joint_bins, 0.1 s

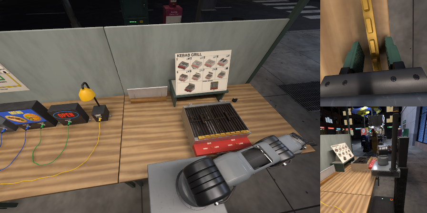R joints 79 87 34 -10 30 -162, 181 -704 21, 1 -50 -87, -100 -1 0, 42. Torso joints 579. Base. Head -8 50. Camera 16 155 802, 64 -9 -77, -14 -99 0

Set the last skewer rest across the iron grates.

128 128 127 128 128 128 5 128 128 128 128 128 128
